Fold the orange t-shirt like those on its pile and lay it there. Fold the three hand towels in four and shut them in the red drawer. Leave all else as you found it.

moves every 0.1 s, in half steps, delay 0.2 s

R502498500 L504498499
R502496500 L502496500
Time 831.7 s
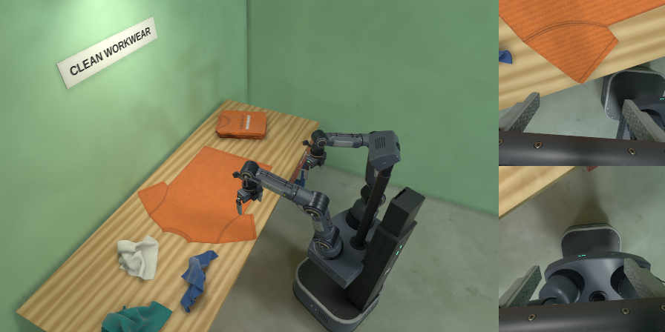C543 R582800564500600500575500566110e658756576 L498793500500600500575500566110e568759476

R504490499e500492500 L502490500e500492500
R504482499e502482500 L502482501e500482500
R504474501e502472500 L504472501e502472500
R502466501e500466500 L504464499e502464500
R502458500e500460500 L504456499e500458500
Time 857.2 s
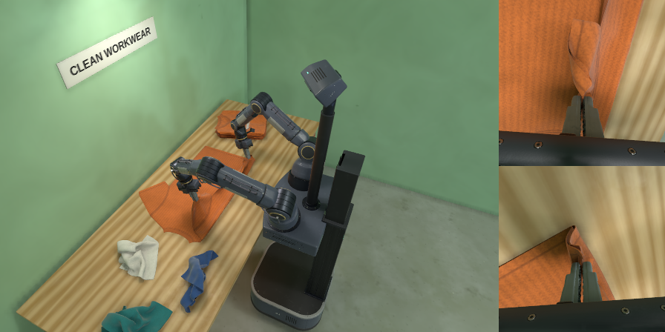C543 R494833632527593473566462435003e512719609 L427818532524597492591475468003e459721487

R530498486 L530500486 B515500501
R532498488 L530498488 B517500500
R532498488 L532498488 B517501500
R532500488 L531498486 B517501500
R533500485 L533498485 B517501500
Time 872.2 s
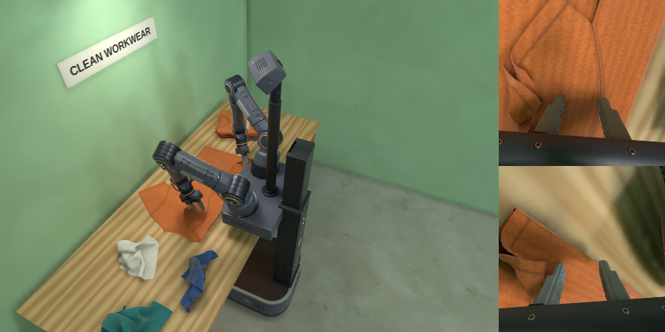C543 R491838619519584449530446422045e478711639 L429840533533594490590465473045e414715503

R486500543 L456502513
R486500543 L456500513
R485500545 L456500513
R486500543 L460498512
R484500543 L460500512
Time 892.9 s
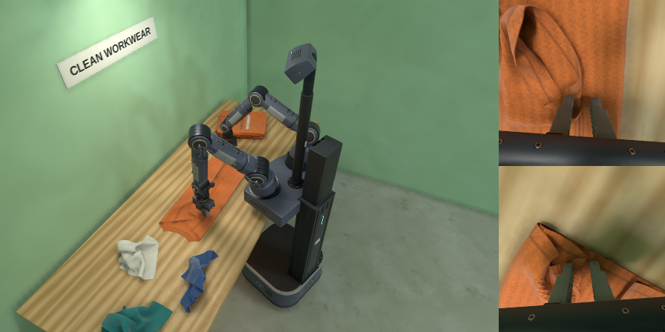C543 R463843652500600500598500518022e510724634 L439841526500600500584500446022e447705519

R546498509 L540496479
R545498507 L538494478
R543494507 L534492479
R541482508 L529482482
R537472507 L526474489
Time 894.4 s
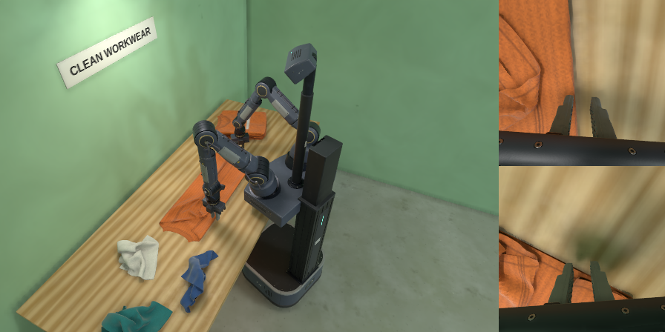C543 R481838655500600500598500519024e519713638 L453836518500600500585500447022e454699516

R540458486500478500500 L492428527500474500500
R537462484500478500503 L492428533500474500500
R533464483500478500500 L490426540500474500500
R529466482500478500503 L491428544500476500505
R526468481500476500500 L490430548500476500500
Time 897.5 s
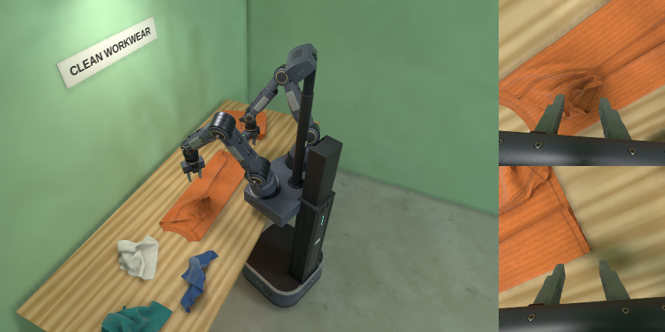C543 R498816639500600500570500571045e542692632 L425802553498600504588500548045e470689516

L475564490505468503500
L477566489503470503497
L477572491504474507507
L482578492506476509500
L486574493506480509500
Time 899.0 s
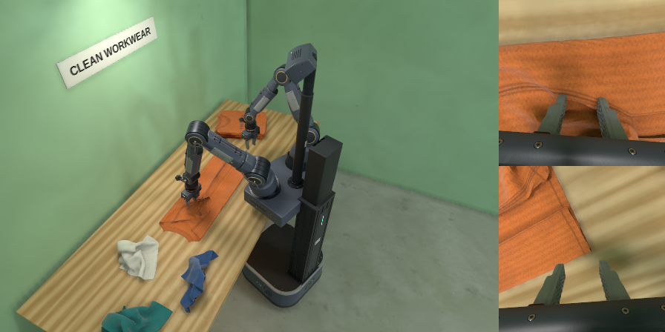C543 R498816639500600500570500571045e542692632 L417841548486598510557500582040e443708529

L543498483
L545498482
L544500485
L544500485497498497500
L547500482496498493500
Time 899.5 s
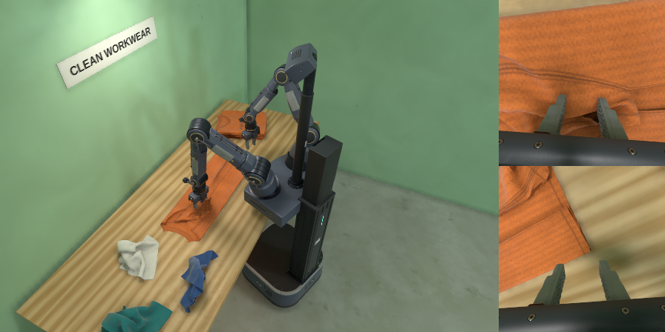C543 R498816639500600500570500571045e542692632 L428841543486598510557500582040e445706532

L549498481493500489500
L551498481491500488500
L549498483491500488500
L547498484493500487500
L542496487493500489500
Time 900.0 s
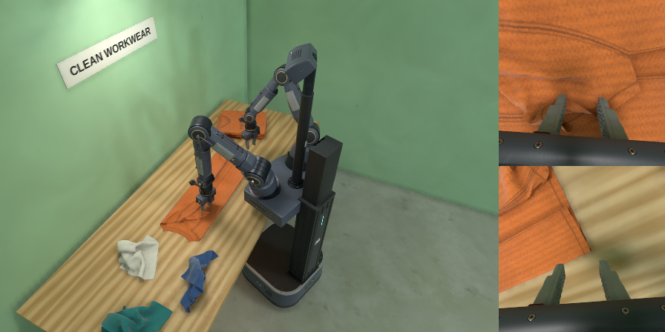C543 R498816639500600500570500571045e542692632 L439842539492600505557500582040e446705535

L537492491494500491500
L531484494
L524474496
L518474497
L512480499
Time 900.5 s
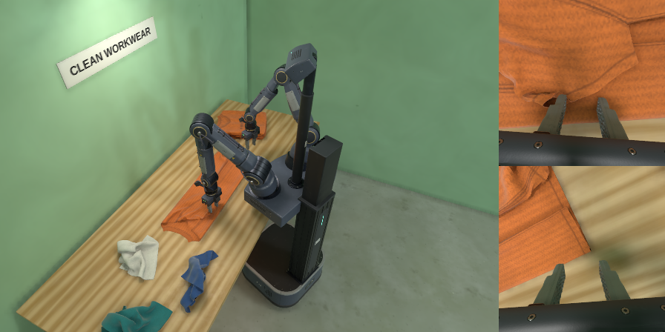C543 R498816639500600500570500571045e542692632 L449840536500600500557500582040e448703537

L508490500
hold
hold
R502500500500498500500 L497484513
R502502500500496500500 L492466527
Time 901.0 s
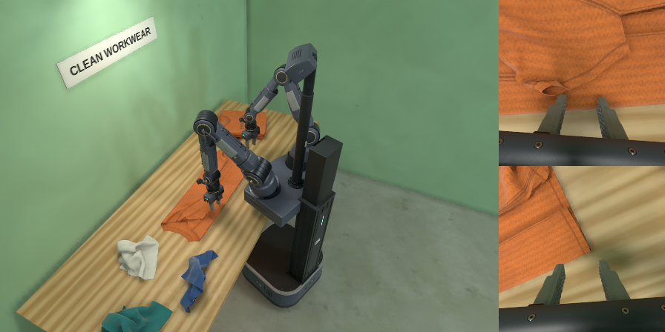C543 R498816639500600500570500571045e542692632 L451836536500600500557500582040e452699536

R502506500500496500500 L488448542
R501506498500494500500 L489442552
R499506496500494500500 L488440565
R499508496500494502500 L489448571
R499508496500494502500 L489464577
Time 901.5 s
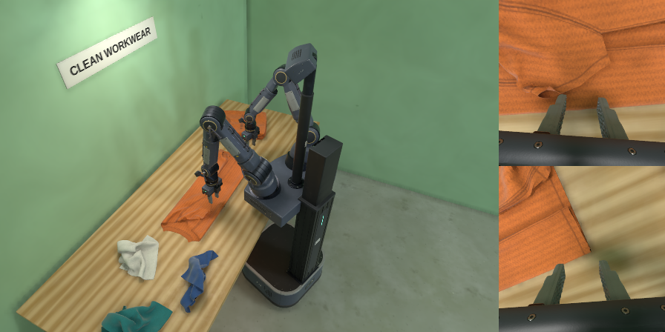C543 R498817639500600500568500573045e541693632 L449827544500600500557500582040e462692534

R501508498500494500500 L491480579500498500500
R500506498500494500500 L492490583
R500506498500494500500 L495492586502496500500
R501506496500494500500 L496494590
R501508498500494500500 L499494591500496500500
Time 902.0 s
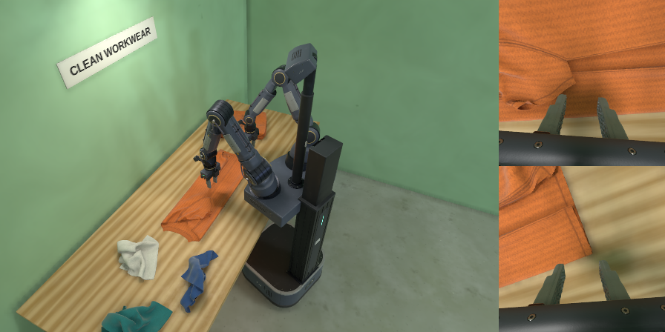C543 R497819638500600500564500577045e539694633 L446819563500600499556500583040e468689540

R501508498500494500500 L500496595
R500506498500494500500 L500496597
R499504496500494500500 L500496597502498501500
R499506496500494502500 L503496598502496501500
R500506498500494502500 L505496598500496500500
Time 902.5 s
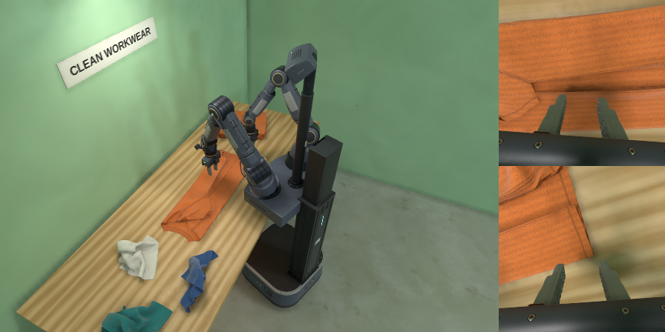C543 R497821638500600500560500580045e537695633 L445818587500600499554500584040e467692554

R501506498500494500500 L505496600500496500500
R499508496500494500500 L505498598
R499510496500494500500 L508498595502496500500
R499510496500494500500 L509498591
R499508496500492500500 L511500590500496500505
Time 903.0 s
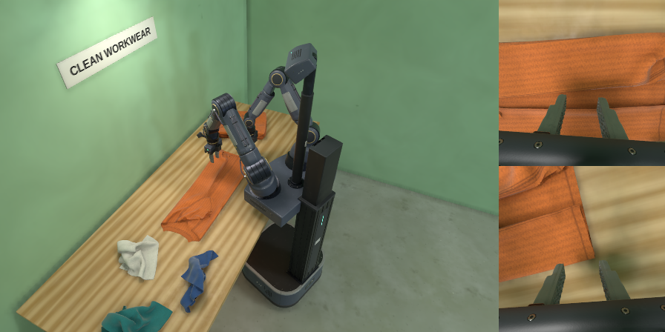C543 R496823637500600500555500583045e536696633 L445817613500600499551500586040e469698569

R499512496500492500500 L510508588500494502500
R499514494500490500500 L514518587502494501503
R499516494500490500500 L513530583502492500500
R497516495500490500500 L515538581500492500500
R497516497500490500500 L512540571500494500500
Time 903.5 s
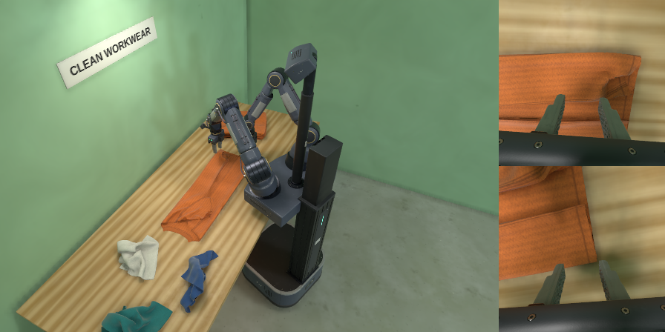C543 R496826636500600500549500587045e533698634 L447819636500600500547500588045e472707584

R499514496500492500500 L511534559502496501500
R500512494500494500500 L507526544502496501500
R500508494500496500500 L508518533
L504510515500498500500
R500500500 L501504506500498500504
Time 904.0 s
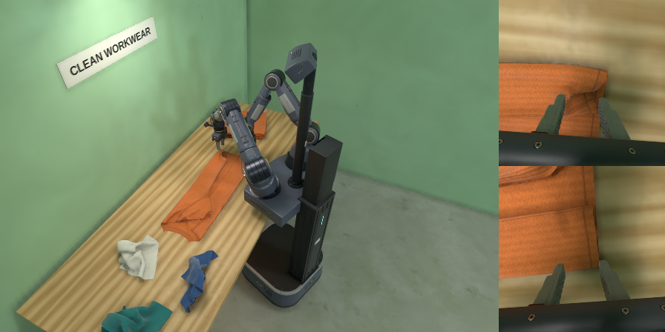C543 R495830636500600500542500591045e530701635 L450828654500600500543500590043e474721596

hold
hold
R501498498
L501496498502500500497
hold
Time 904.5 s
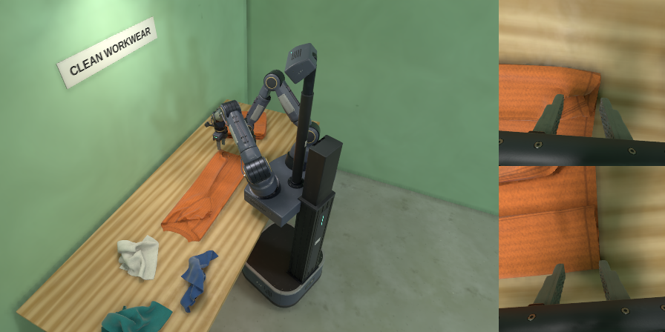C543 R495831635500600500542500591045e529702635 L451830656500600499541500591047e474724598

L501498498
hold
hold
hold
hold
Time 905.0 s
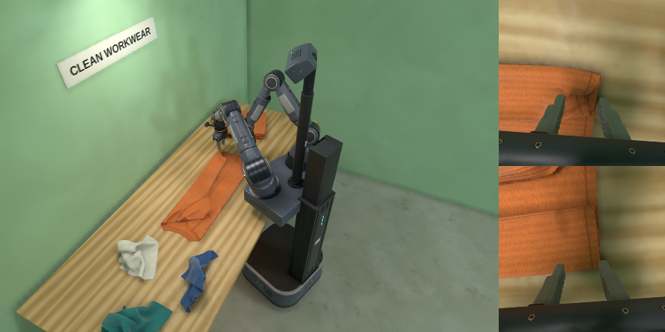C543 R495831635500600500542500591045e529702635 L451830656500600500541500591044e474723598

hold
R500500498 L499498496
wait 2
R501498498
hold
R502502500 L502504500
R502510501499500502500 L502510501498500500500
R503520505 L503520503496500501500
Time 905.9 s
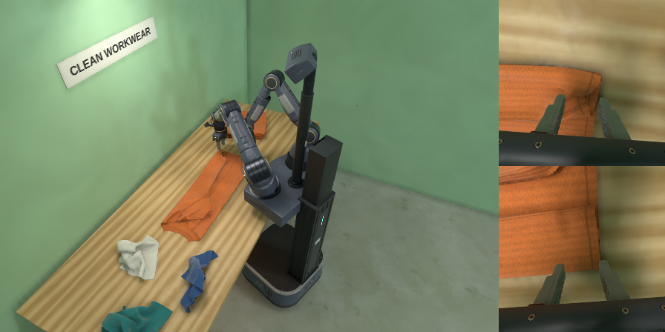C543 R495831635500600500542500591045e529702635 L450830656500600500541500591044e474723597

R504530507496500501500 L502530508497500503500
R504536509496500501500 L502536510497500503500
R504536509495500503500 L502538510497500503500
R506534507 L502536508495500503500
R506536507497500503500 L501538506
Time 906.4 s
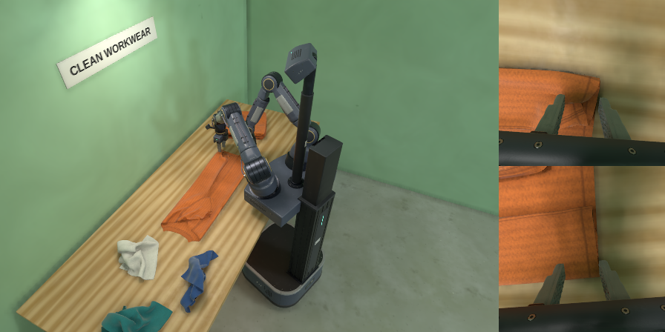C543 R495838637499600497542503591045e527706638 L451837658499600497541503591044e474729601

R505530505496500501500 L501532506496500501500
R503522505496500501500 L501524504
R500512502 L503512503
hold
R502502500
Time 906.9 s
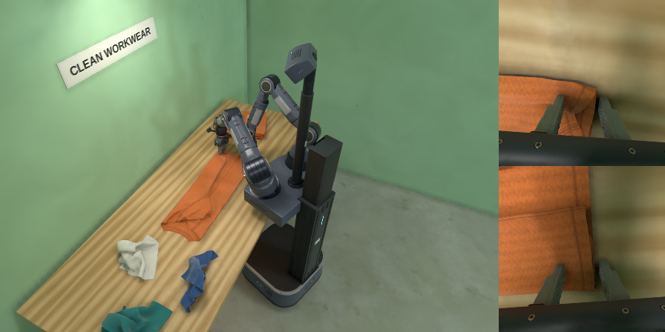C543 R496845639497600494541507591045e524712644 L451845659498600494541507591045e475738605

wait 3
R501504498500500500496 L501502496500500500496
R501504496500500500491 L500504494500500500492
R500506494 L500504494
R498506492502500500487 L500504494502500500494
R498506490
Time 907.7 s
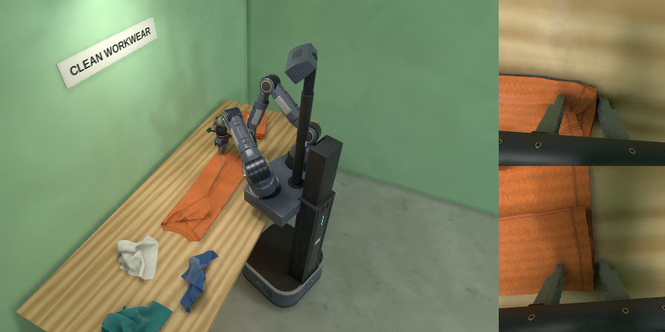C543 R496845639497600493541508591045e525713645 L451845659497600493541508591037e475739605

R500506494500500500494 L499506494502500500495
R502506493 L498506492
R503506495500502498496 L498506492500500500496
R500506494 L498506490
R501508496501500498495 L498506492500502500495
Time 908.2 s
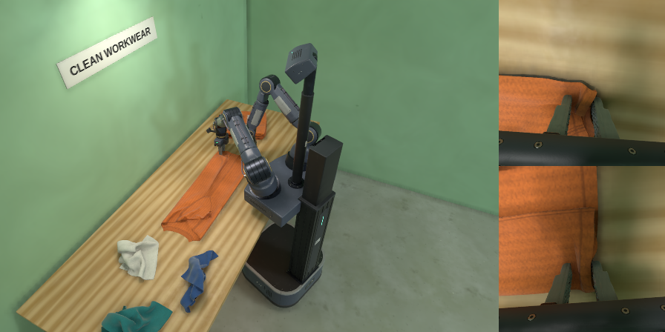C543 R495845638496600493541508591026e524713644 L450845658497600494541507591027e475738605

R500508494 L498506492
R501508496502500500495 L500506494500500500495
R500508494 L498506492
R502508493502500500496 L498508492500500500496
R500508494 L498508490
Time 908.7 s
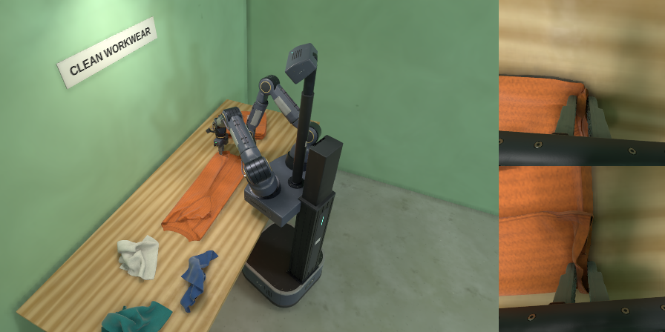C543 R495845636496600493541508591014e523713644 L450845657497600493542507591014e475737604

R500508494500500498495 L499508490500500500496
R500508492500500498500 L499508490
L499508490
R500510492 L499508488500500500500
hold
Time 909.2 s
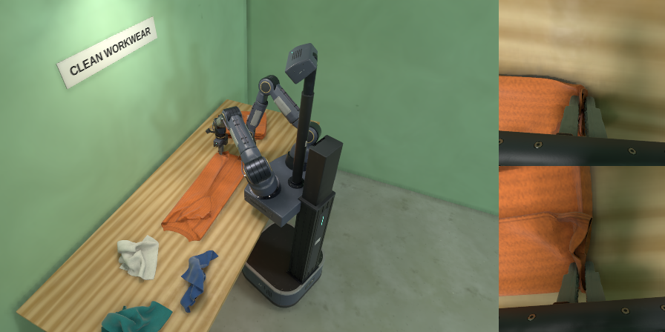C543 R494845636496600493542508591008e523713643 L449845657497600494541507591008e474736604

hold
hold
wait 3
R500496494503500497500 L498494492502500500500
R500482492507500496500 L498480492505500497500
R499464490509500496500 L496462493509500496500
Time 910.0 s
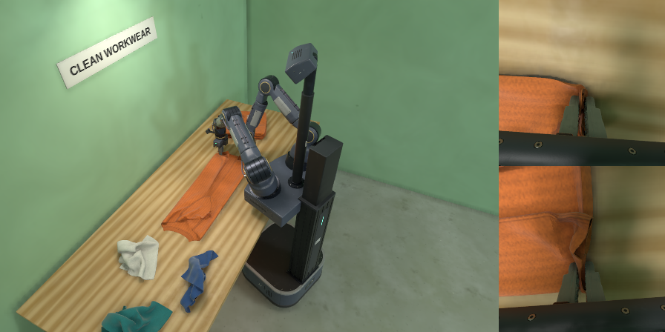C543 R494845635497600494542507591008e522713642 L449845656497600494542507591008e474736604

R499448488509500496500 L496448493509500496500
R499440488 L497438488
R497434486 L496434485502500500500
R494434483 L494432483
R493434481 L493432481
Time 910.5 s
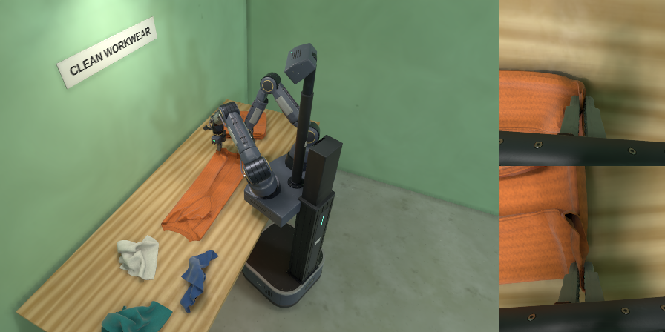C543 R494834633500600500542500591006e525705633 L448833654500600500542500591006e472726598

R492436477 L492436477
R489436474 L490438476
R488438470 L489438472
R488442468 L488440470
R485442467 L485442467
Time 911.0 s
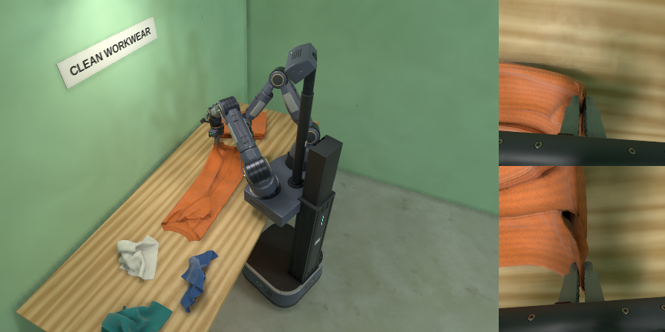C543 R491817628500600500542500591006e535695629 L446817649500600500542500591006e472714591

R485444465 L484444463
R488454468 L485452467
R488460470 L488458470
R492472477 L492470477
R494480483 L496478483
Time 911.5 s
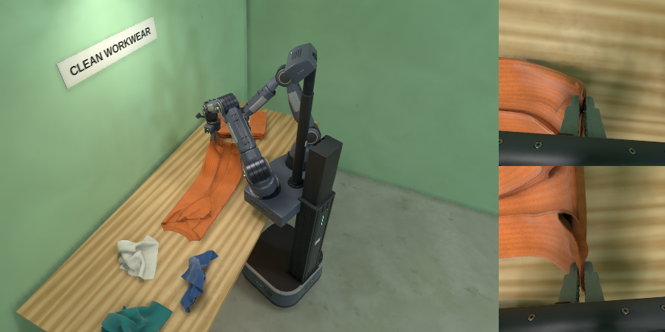C543 R487804619500600500542500591006e542689624 L442803640500600500542500591006e472704581

R498490490 L498490490
L499496496
hold
hold
hold
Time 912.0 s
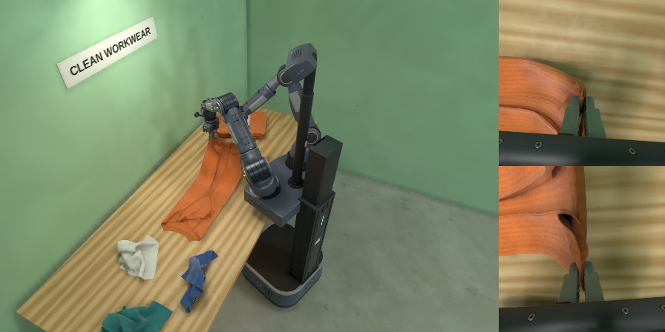C543 R486800617500600499542500591006e544688622 L440799637500600500542500591006e472702577

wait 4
B499503500
B496511500
B492520500
R499498494502500500500 B489530500
B486538500
B483547500
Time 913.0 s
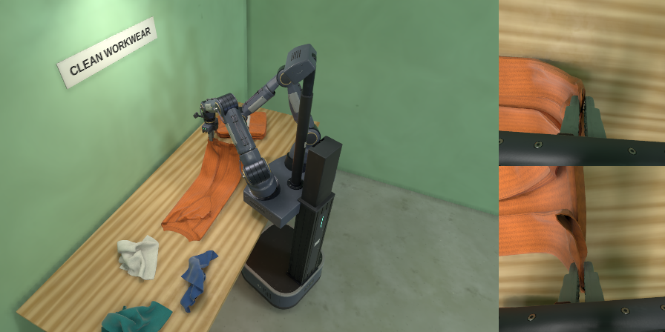C543 R485800613500600499542501591006e542688619 L439800634500600499542501591006e471702573

B481552501
B479559501
R501498496 B477563501
B475567500
B475567500
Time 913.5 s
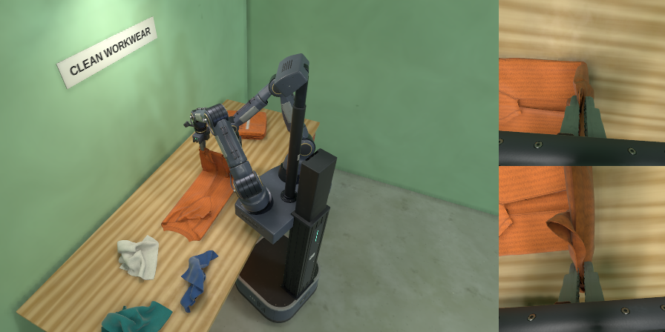C543 R474800589500600500541500591006e531688595 L428799610500600500541500591006e460702550

B475569500
B475568501
B477564501
B477562500
B479557500
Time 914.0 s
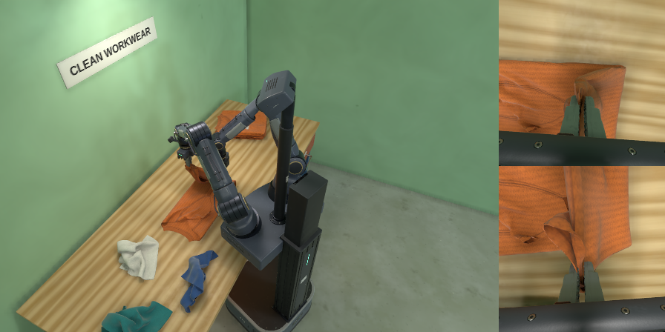C543 R458800555500600500541500591006e516688561 L413799576500600500541500591006e445702516

B481551501
B485542501
B487536500
B490526500
B494516500
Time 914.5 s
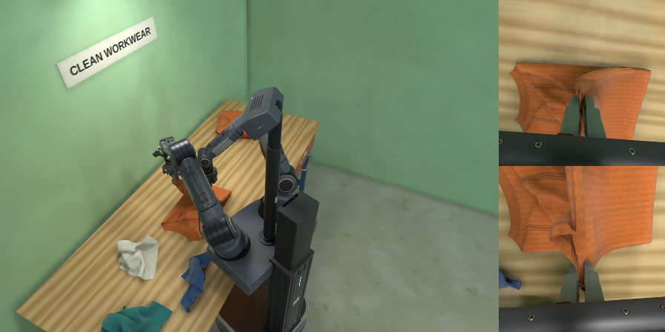C543 R446800528500600500541500591006e504688534 L401799549500600500541500591006e433702489

B497507500
hold
hold
hold
hold
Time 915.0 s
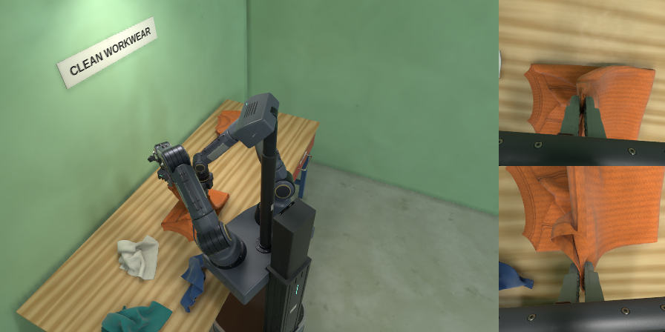C543 R443800521500600500541500591006e500688527 L397800542500600500541500591006e429702482

hold
hold
hold
R498506492 L500506492
R496514485 L496516485
R494522477 L492526475
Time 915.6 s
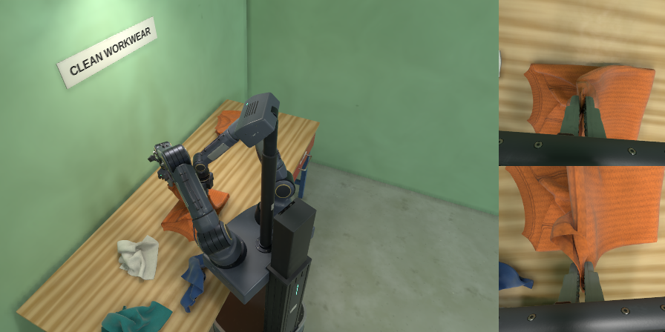C543 R443800521500600500541500591006e500688527 L397800542500600500541500591006e429702482

R491526473 L491532471
R490532470 L490536468
R488536468 L490540468
R490538468 L490542470
R490540470 L490542470
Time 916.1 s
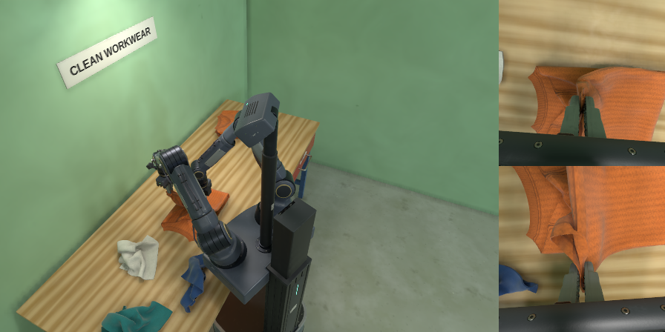C543 R441807515500600500541500591006e494691524 L395808535500600500541500591006e427702480

R491542471 L490544470
R491544471 L492544469
R491546473 L493544471
R493548473 L493544473
R494548475 L494546477
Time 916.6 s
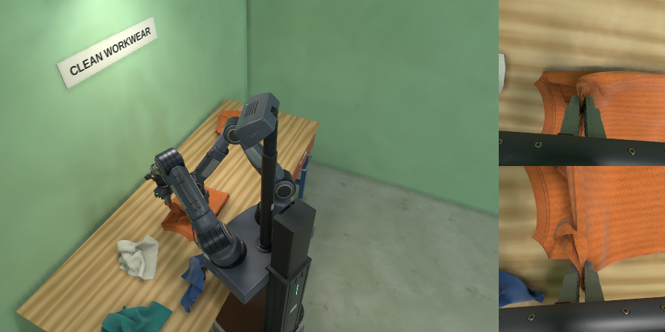C543 R437818507500600500541500591006e484696519 L392819528500600500541500591006e423705481

R494548475 L495548479
R493548479 L493548479
R495548481 L495548481
R496544485 L496544483
R497536486 L498536486
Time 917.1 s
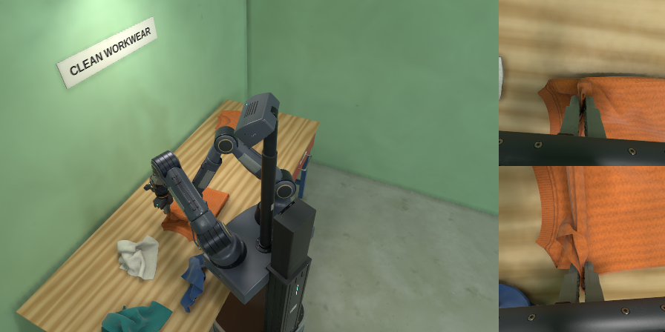C543 R435831501501600500541500591006e475704513 L390832522500600500541500591006e418710482

R498528490 L498528490
R502522493 L500520494
L501510498
R501502498
hold
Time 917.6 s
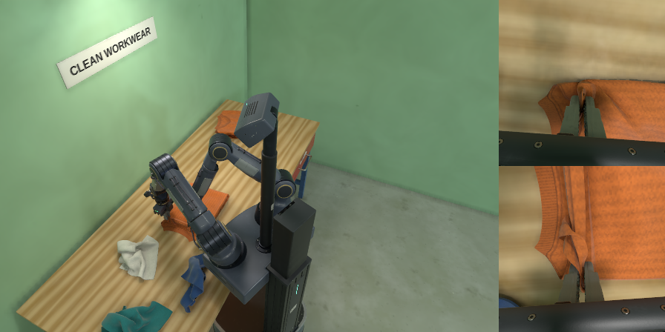C543 R434839499500600500541500591006e469711510 L389840519500600500541500591006e415715484

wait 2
R502504500 L501502498
R500510500500500502507 L501506498500500500507
R500510500 L501508498
R502506500500500500516 L501506498500500500516
R501504498 L501506498
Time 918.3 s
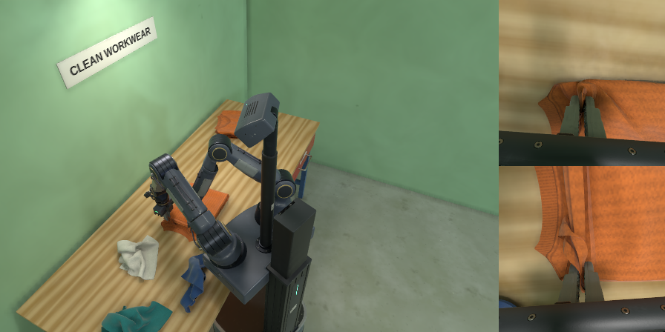C543 R434841499500600500541500591006e468712509 L389840519500600500541500591007e414716484

R501504496500500500520 L499504496500500500504
R498502490 L498502490
R496500485 L496500485
R492500475 L492500477
R490500470 L488500470
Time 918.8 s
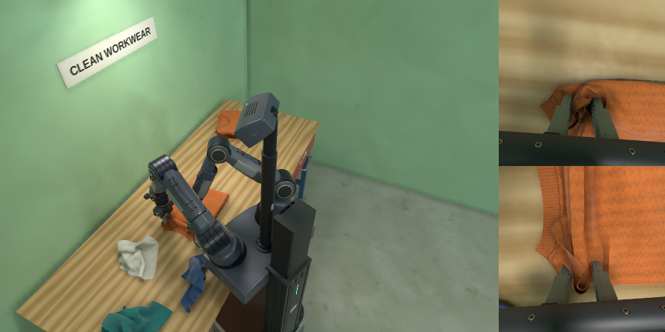C543 R434842498500600500541500591026e467713508 L388842518501600500541500591026e413717484

R487500464 L487500464
R484500463 L486500462
R484500463 L484500463
R487500464 L484500463
R487498466 L485496465
